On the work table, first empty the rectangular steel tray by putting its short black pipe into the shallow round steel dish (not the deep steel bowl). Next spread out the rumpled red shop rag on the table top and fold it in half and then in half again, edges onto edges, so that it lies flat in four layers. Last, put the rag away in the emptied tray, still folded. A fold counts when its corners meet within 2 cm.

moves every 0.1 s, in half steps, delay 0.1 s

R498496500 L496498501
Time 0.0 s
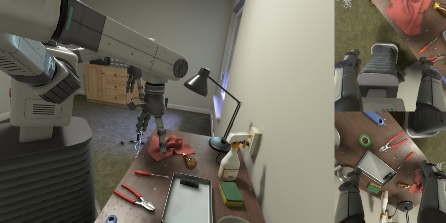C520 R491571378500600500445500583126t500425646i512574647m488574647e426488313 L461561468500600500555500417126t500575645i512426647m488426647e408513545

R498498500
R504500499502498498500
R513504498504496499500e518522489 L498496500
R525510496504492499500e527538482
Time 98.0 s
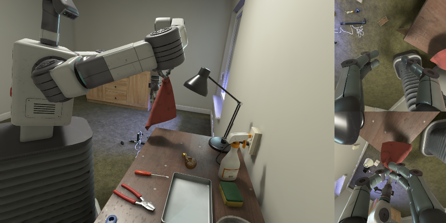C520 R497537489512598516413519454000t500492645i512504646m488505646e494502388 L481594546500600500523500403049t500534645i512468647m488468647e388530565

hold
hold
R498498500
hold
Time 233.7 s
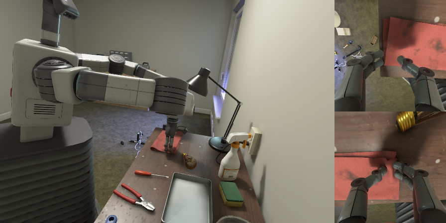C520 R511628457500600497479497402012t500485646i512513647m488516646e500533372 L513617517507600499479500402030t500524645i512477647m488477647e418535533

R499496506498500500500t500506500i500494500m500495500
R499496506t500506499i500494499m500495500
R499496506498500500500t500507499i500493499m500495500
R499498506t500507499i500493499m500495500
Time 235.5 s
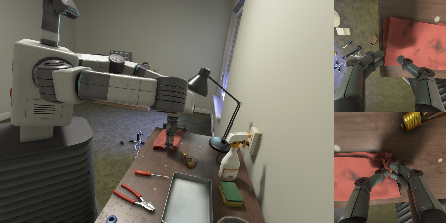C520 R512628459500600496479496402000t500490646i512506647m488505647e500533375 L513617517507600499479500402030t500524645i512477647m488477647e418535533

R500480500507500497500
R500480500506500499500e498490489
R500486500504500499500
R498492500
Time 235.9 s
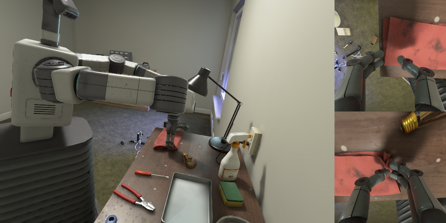C520 R512624459500600500479500402000t500490646i512506647m488505647e499531372 L513617517507600499479500402030t500524645i512477647m488477647e418535533

R496496499500500500500
hold
hold
Rt500529482i500477488m500478488
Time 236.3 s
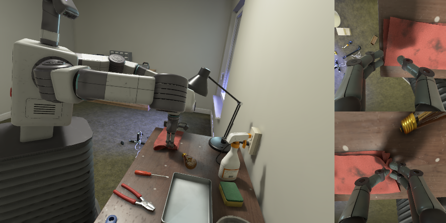C520 R512624459500600500479500402000t500490646i512506647m488505647e499531372 L513617517507600499479500402030t500524645i512477647m488477647e418535533

Rt500521488i500485492m500486492
Rt500505496i500499497m500500497
Rt500495500i500508500m500509500
Rt500494500i500508500m500510500
Rt500494501i500508501m500509501
Rt500497500i500504500m500504500
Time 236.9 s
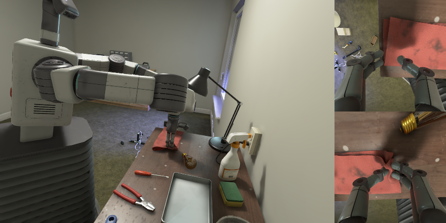C520 R512624459500600500479500402008t500487646i512512646m488511646e499531372 L513617517507600499479500402030t500524645i512477647m488477647e418535533

Ri500501500m500501500
Rm500499500
R498496500t500501500i500499500
R498494500
hold
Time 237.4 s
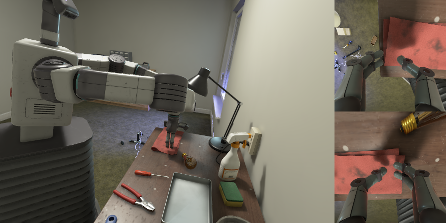C520 R512624459500600500479500402014t500484646i512515647m488515646e499531372 L513617517507600499479500402030t500524645i512477647m488477647e418535533

R498494502
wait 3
R496496497t500496500i500503500m500503500
R497498495t500491500i500509500m500509500
R495500491t500488500i500512500m500512500
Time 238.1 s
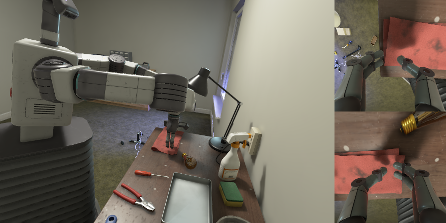C520 R512623459500600500479500402016t500483646i512516647m488516646e499531371 L513617518507600499479500402030t500524645i512477647m488477647e418535533

R494500489
R494500489
R496500489
R496500489
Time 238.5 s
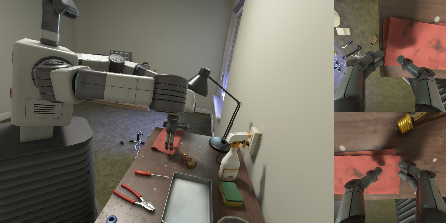C520 R512624457501600500479500402036t500473646i512526647m488526647e499531370 L513617517507600499479500402030t500524645i512477647m488477647e418535533

R494502489
R494502489
R496504489
R497508493
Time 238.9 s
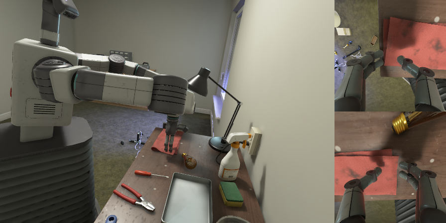C520 R511625455501600500479500402037t500472646i512527647m488527647e499531368 L513617517507600499479500402030t500524645i512477647m488477647e418535533

R497514495
R496512499
R498510500
hold
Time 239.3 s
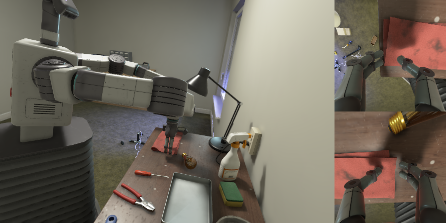C520 R511628453500600500479500402037t500472646i512527647m488527647e499532367 L513617517507600499479500402030t500524645i512477647m488477647e418535533

hold
hold
R499496504498500500500t500505500i500495500m500495500
R501496508496500501500
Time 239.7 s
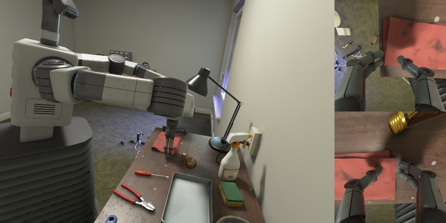C520 R511629453501600500479500402037t500472646i512527647m488527647e499533367 L513617517507600499479500402030t500524645i512477647m488477647e418535533

R500496512491500503500t500505500i500495500m500495500
R500496510487500502500t500505500i500495500m500495500
R498494510487500502500t500505500i500495500m500495500
R499494508489500502500t500505500i500495500m500495500
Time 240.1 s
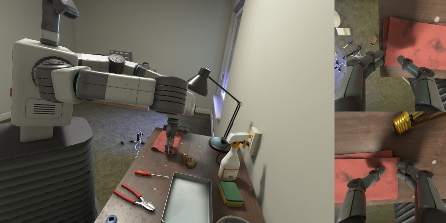C520 R512628456499600492479492403023t500480646i512520647m488520647e500533374 L513617518507600499479500402030t500524645i512477647m488477647e418535533

R499496508t500505500i500495500m500495500
R499496506t500505500i500495500m500495500
R499496506t500505500i500495500m500495500
R499496506t500505500i500495500m500495500
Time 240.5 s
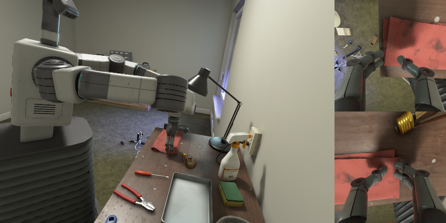C520 R512628457498599490479490403013t500485646i512515647m488515647e500533377 L513617517507600499479500402030t500524645i512477647m488477647e418535533

R499496506502500498500t500505500i500495500m500495500
R499496506t500505500i500495500m500495500
R499496504504500499500t500505500i500494500m500495500
R498496502504500499500t500505500i500494500m500494500
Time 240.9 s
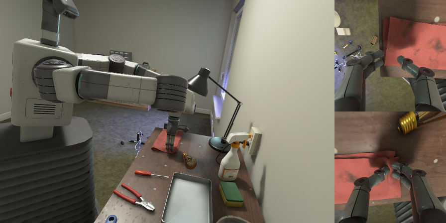C520 R512628458499600491479491403002t500490646i512510647m488510647e500533377 L513617517507600499479500402030t500524645i512477647m488477647e418535533

Rt500506500i500493500m500494500
Rt500506499i500492499m500493499
Rt500502499i500492498m500492499
Rt500514493i500487494m500488495
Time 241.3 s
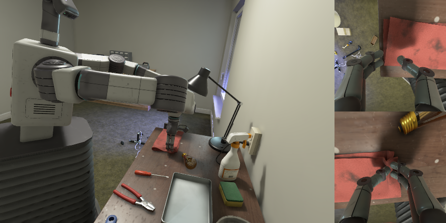C520 R512628458499600493479493403000t500492647i512508649m488507648e500533376 L513617517507600499479500402030t500524645i512477647m488477647e418535533

Rt500525486i500479489m500481490
Rt500533479i500473484m500475485
hold
Rm500477486
R498492500504500499500
R498488500509500497500
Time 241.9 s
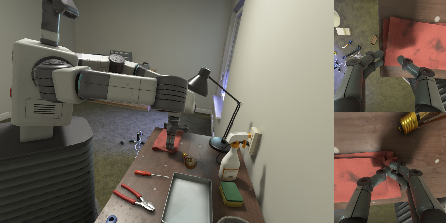C520 R512628458499600493479493402000t500493646i512506648m488504647e500533376 L513617517507600499479500402030t500524645i512477647m488477647e418535533

R502484498511498498500
R504484499509498497500
R506486499506498499500
R506490501
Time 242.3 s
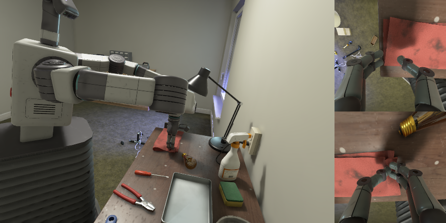C520 R513625458501600500480500402000t500493646i512506648m488504647e499532372 L513617517507600499479500402030t500524645i512477647m488477647e418535533

R504496501500498500500
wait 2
R496496499
Ri500474485
R496494499t500522487i500482490m500486491
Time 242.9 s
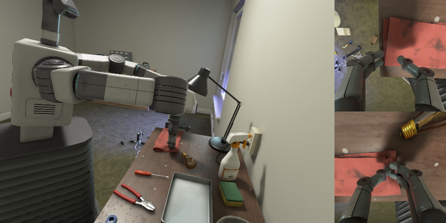C520 R514625458500600500481500402000t500493646i512506648m488504647e499532371 L513617517507600499479500402030t500524645i512477647m488477647e418535533

R496494499t500501495i500501496m500504497
R496494497t500484499i500515498m500518499
R494494497500502500500t500480500i500517499m500520500
R494492497t500480501i500518500m500519501
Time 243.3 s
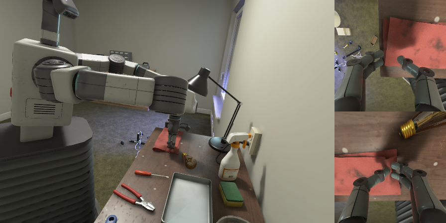C520 R514624457500600500481500402017t500482645i512516646m488516646e499532370 L513617517507600499479500402030t500524645i512477647m488477647e418535533

R494492497t500492501i500508501m500508501
R494492497t500499500
R494494497500502500500m500499500
R494494499i500499500
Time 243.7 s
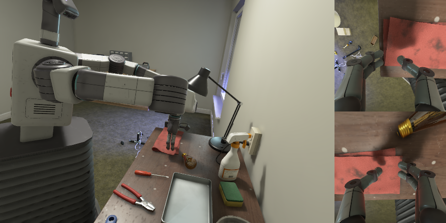C520 R513623457500600500480500402033t500474645i512525647m488525647e499531369 L513617517507600499479500402030t500524645i512477647m488477647e418535533

R494494499
R494492497
hold
R496494499
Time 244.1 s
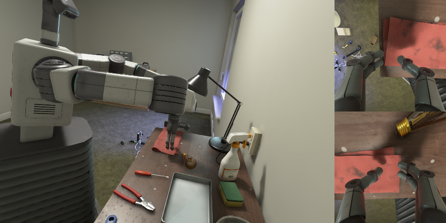C520 R513623456500600500479500402032t500475645i512524647m488524646e499531369 L513617517507600499479500402030t500524645i512477647m488477647e418535533

R496496499
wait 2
L505502497500500498500t500502500i500498500m500498500
L514508492501502496500t500503500i500497500m500497500
L525516486503502494500
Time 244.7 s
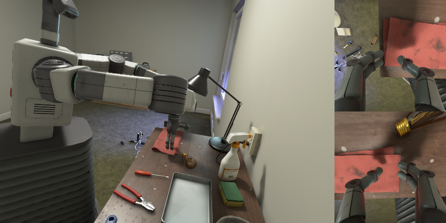C520 R513622456500600500479500402032t500475645i512524647m488524646e499531368 L514618517507600499479500402031t500525645i512477647m488477647e419536533

L531522483503502494500
L532526481503504494500
L527524486503504492500
L515522493
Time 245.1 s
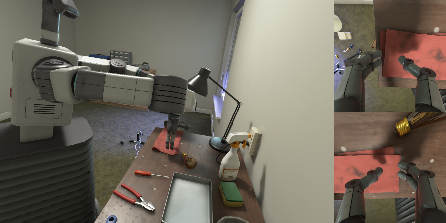C520 R513623456500600500479500402032t500475645i512524647m488524646e499531369 L521623514511599500476503403036t500527645i512474647m488474647e423543521

L505522497
L498518500
L496512501
L494504499
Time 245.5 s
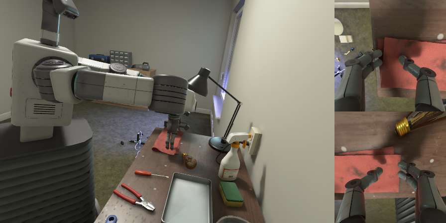C520 R513623456500600500479500402032t500475645i512524647m488524646e499531369 L524628513513599501476504403036t500527645i512474647m488474647e424547517

hold
hold
hold
L494498497502500498500t500496500i500506500m500505500
L495496493504500499500
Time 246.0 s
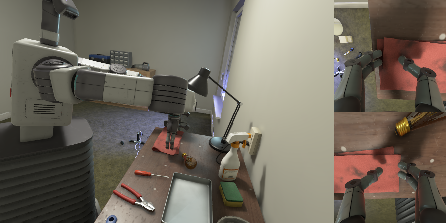C520 R513623456500600500479500402032t500475645i512524647m488524646e499531369 L524629513513599501476504403035t500527645i512474647m488474647e424547517

L493496491504500499500t500496501i500506500m500505500
L493496493t500496501i500506500m500505500
L493496495502500498500t500496501i500506500m500505500
L493498493t500495500i500506500m500505500
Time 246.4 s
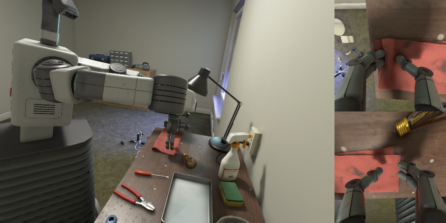C520 R513623456500600500479500402032t500475645i512524647m488524646e499531369 L524628511514599503476506403023t500521646i512482647m488480647e424546518

L493498493t500494500i500506500m500505500
L493496493502498500500t500494500i500506500m500505500
L495496495t500495500i500506500m500505500
L493496493502500498500t500494500i500506500m500505500
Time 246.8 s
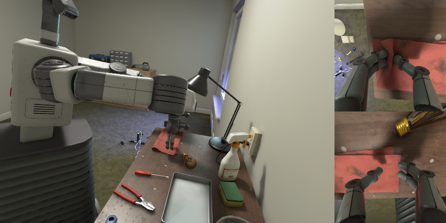C520 R513623456500600500479500402032t500475645i512524647m488524646e499531369 L523628510514599505476508403010t500514646i512488647m488486647e424545517

Lt500494500i500507500m500505500
L494496497t500495500i500507499m500506500
L494496497t500494500i500508499m500506500
Lt500498499i500508498m500507499
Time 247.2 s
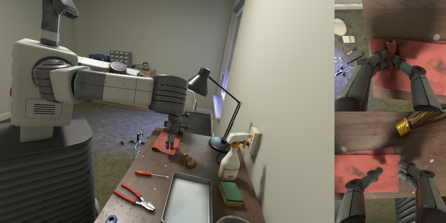C520 R513623456500600500479500402032t500475645i512524647m488524646e499531369 L523628509514599505476509403003t500511647i512492648m488489647e424544518

Li500504498m500508499
Lm500509498
Lt500495498i500506498m500504498
Lt500485493i500514494m500511494
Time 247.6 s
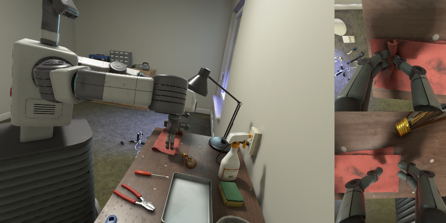C520 R513623456500600500479500402032t500475645i512524647m488524646e499531369 L523628509514599505476509403002t500512647i512493648m488493648e424544519

Lt500475486i500522489m500519489
L496492499498500500500t500468481i500527485m500525486
L496488501496500501500
L497482506494500501500t500470482
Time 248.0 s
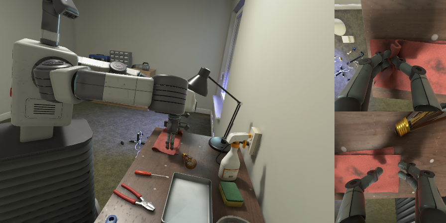C520 R513623456500600500479500402032t500475645i512524647m488524646e499531369 L523627509514599504476507403000t500509646i512495647m488494647e424544519

L497478508494502499500
L496480511494502499500
L498488514494500499500
L498494514
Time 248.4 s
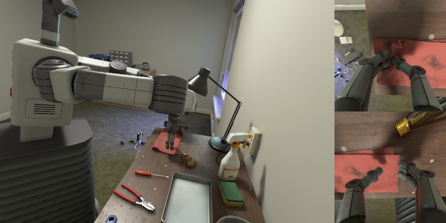C520 R513622456500600500479500402032t500475645i512524647m488524646e499531369 L523625510514599500475503403000t500509646i512495647m488494647e424543520

L496496510498500500500
Lm500523487
hold
hold
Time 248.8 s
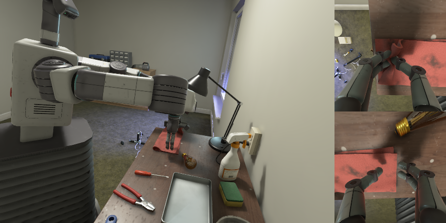C520 R513623456500600500479500402032t500475645i512524647m488524646e499531369 L524625512514599499476502403000t500509646i512495647m488494647e423544521

hold
hold
L494494499
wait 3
R498498502500466500500
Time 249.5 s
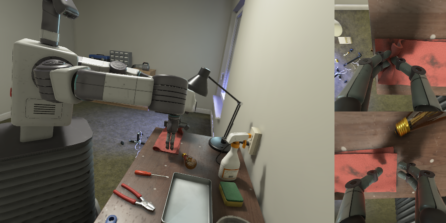C520 R513623456500600500479500402032t500475645i512524647m488524646e499531369 L524624512514599499476502403000t500509646i512495647m488494647e423544521

R499498504500432498500e502498513
R499498506500416498500
R499496506500414500500
R499498506500414500500
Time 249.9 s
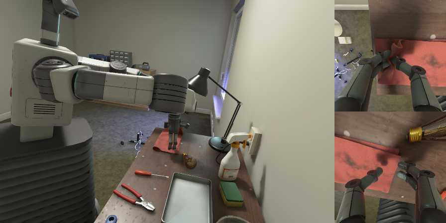C520 R513623457501600501518500402032t500475645i512524647m488524646e499531369 L524624512514599499476502403000t500509646i512495647m488494647e423544521

R499498506500412500500
R499498506500414500500
R499496506500412500500e502500511
R499496504500412498500
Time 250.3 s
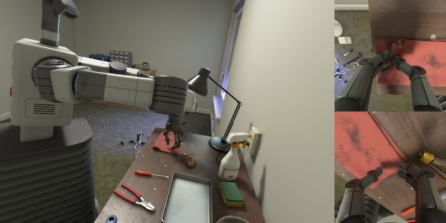C520 R513623458500600501572501431032t500475645i512524647m488524646e499532370 L524624512514599499476502403000t500509646i512495647m488494647e423544521

R501496504500418498500
R500498502500450500500
R498498502500480500500
R498498500500496500500
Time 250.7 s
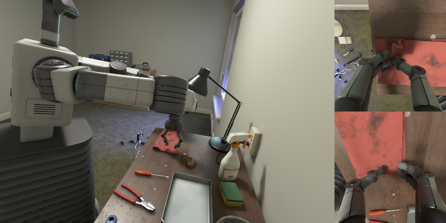C520 R514623459500600501597500477032t500475645i512524647m488524646e499532371 L524624512514599499476502403000t500509646i512495647m488494647e423544521

hold
R498496500
hold
R502498500
R508502501
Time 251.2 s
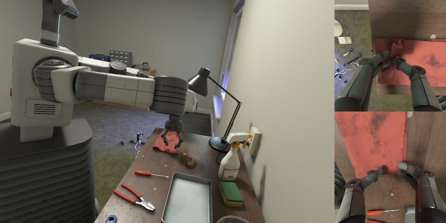C520 R514623459500600501598500479032t500475645i512524647m488524646e499532371 L524624512514599499476502403000t500509646i512495647m488494647e423544521

R514508500498500498500
R516510499499500496500
R512514500
R506514501
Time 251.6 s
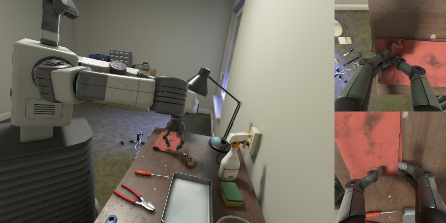C520 R517625459501600500598499479032t500475645i512524647m488524646e499533372 L524624512514599499476502403000t500509646i512495647m488494647e423544521

R502514500
R500508500
R498502500
R498498500
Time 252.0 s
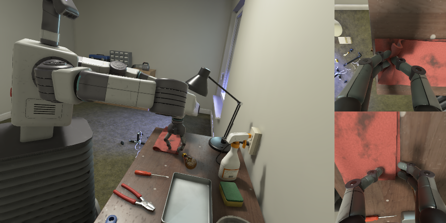C520 R518628459501600500598499479032t500475645i512524647m488524646e500534373 L524624512514599499476502403000t500509646i512495647m488494647e423544521

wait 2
R494498499t500505500i500495500m500495500
R490498500
R490498500i500495500
R492498501t500505500i500494500m500495500
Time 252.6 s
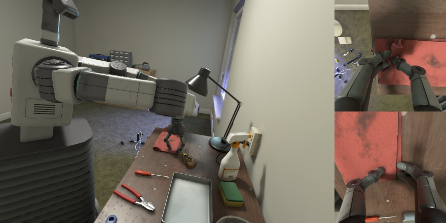C520 R517629459501600500598499479026t500478645i512521647m488521646e500534373 L524624512514599499476502403000t500509646i512495647m488494647e423544521

R492496501t500504500i500495500m500495500
R489496502500500498500t500504500i500494500m500495500
R489496502t500504500i500494500m500495500
R491496503499500496500t500504500i500494500m500495500
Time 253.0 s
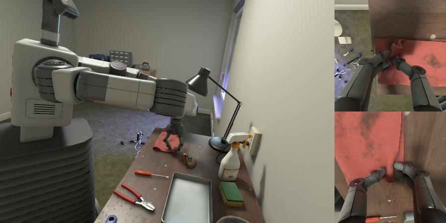C520 R516629459502600500598498479016t500483645i512515647m488516647e500534373 L524624512514599499476502403000t500509646i512495647m488494647e423544521

R492494501t500504500i500494499m500495500
R492494501t500504500i500494499m500495500
R492496501500500498500t500504500i500494499m500495500
Rt500505500m500495500
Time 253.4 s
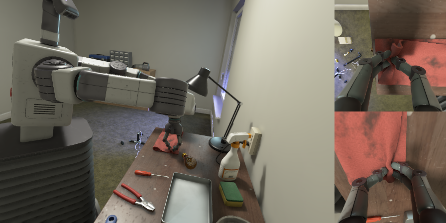C520 R515628459504600500598496479006t500487646i512510647m488510647e500534373 L523624512514599499476502403000t500509646i512495647m488494647e423544521

R494496501498500498500t500506500i500493500m500494500
Rt500501499i500493499m500493499
Ri500497499m500492499
Rt500509497i500491496m500493497
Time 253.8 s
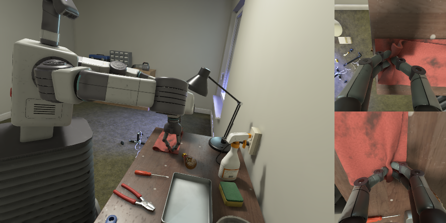C520 R514628459505600499598495479005t500487647i512510649m488509648e500533373 L524624512514599499476502403000t500509646i512495647m488494647e423544521

Rt500521491i500484492m500486493
Rt500531484i500476488m500479488
Rt500531481i500474485m500476485
Rt500529482i500475486m500476486
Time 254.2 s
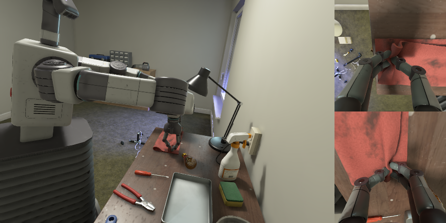C520 R514628459505600499598495479000t500490645i512507647m488506647e500533373 L523624512514599499476502403000t500509646i512495647m488494647e423544521

hold
R498496500t500528483m500477487
R498488500504500501500 L494494501498500500500
R498478500508500499500 L494490501
R498468498513500498500e496488475 L492482501498500498500
R498460498515500496500 L490476500
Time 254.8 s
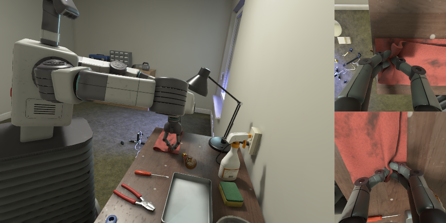C520 R514626459505600502598496479000t500491645i512506647m488506647e499533371 L523624512514599498476501403000t500509646i512495647m488494647e423543522

R499458496517500493500 L489470502499500496500
R501462496518500489500 L492468499499500496500
R505482497 L498484500
R509500497500500498500 L502502498
